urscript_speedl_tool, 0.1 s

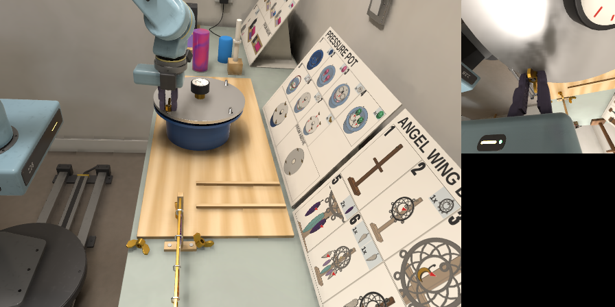R -101 414 714, 0 100 0, 100 0 -4, 14. Base. Camera 549, 5 60 79, 100 -8 0

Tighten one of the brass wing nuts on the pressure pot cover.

speedl(in_tool([-0.006, 0.001, 0.000, 0.00, 0.00, 0.66]), a=5)
rq_move(255)
set_base([0.000, 0.000, 0.00])
